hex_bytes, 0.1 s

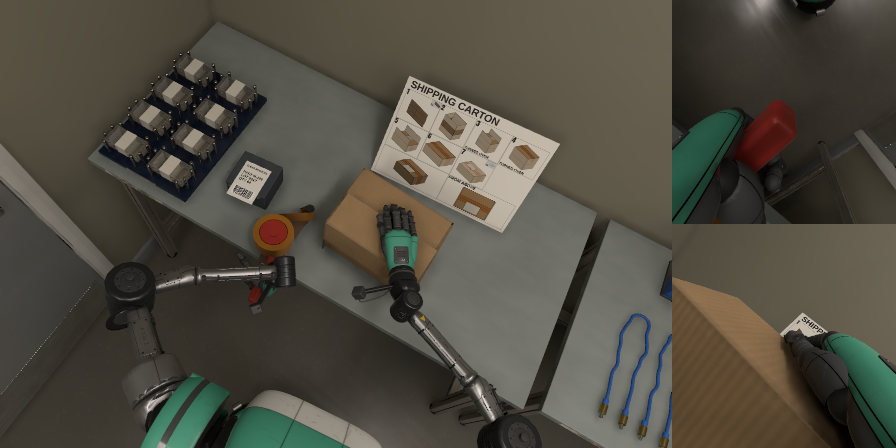R 217 1143 503, -1 77 64, -2 -64 77, 1, tips 41 98 90, 22 113 121, 4 115 124, -13 110 120, -33 106 101. L -144 1297 434, -77 47 44, -40 -88 24, 45, tips -13 27 109, 19 -30 84, 5 -36 68, -8 -30 66, -27 -62 112. Base. Camera 2122, 7 91 42, 100 -8 0

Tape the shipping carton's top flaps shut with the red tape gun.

800800800800800800FFF80080080080080080080080080080080080080080080080386E7C88008008008D177F7D17E48007F47CD800800800800800800800800800800800800
